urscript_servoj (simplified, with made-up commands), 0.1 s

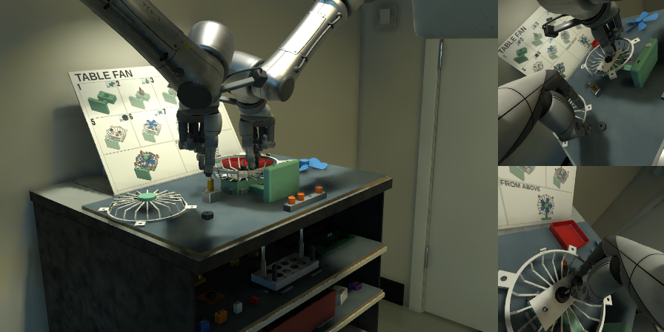R joints 80 21 -111 91 60 -85 156, 631 -64 63, 0 -1 -100, 54 -84 0, 10, tips 15 31 135, 16 66 136, 7 47 80, -11 43 71. L joints 78 55 -125 125 2 -51 114, 520 146 112, 0 0 -100, -94 35 0, 17, tips 15 -27 134, 16 -74 136, 7 -47 80, -11 -43 71. Torso joints 836. Camera -245 675 346, 75 -62 -25, -64 -77 -2
right: servoj([1.3969, 0.3587, -1.9453, 1.5802, 1.0491, -1.4759, 2.7226])
right: rq_move(231)
right: set_thumb([0.015, 0.031, 0.135])
right: set_index([0.016, 0.066, 0.136])
right: set_middle([0.007, 0.047, 0.080])
right: set_ring([-0.011, 0.043, 0.071])
left: servoj([1.3652, 0.9639, -2.1782, 2.1746, 0.0289, -0.8901, 1.9912])
left: rq_move(213)
left: set_thumb([0.015, -0.027, 0.134])
left: set_index([0.016, -0.074, 0.136])
left: set_middle([0.007, -0.047, 0.080])
left: set_ring([-0.011, -0.043, 0.071])
set_torso([0.836])

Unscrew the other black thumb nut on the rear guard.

right: servoj([1.4002, 0.3667, -1.9561, 1.5967, 1.0243, -1.4608, 2.7018])
right: rq_move(255)
right: set_thumb([0.017, 0.047, 0.131])
right: set_index([0.019, 0.052, 0.131])
right: set_middle([0.007, 0.047, 0.076])
right: set_ring([-0.011, 0.043, 0.068])
left: rq_move(212)
left: set_thumb([0.014, -0.027, 0.134])
left: set_ring([-0.011, -0.044, 0.070])
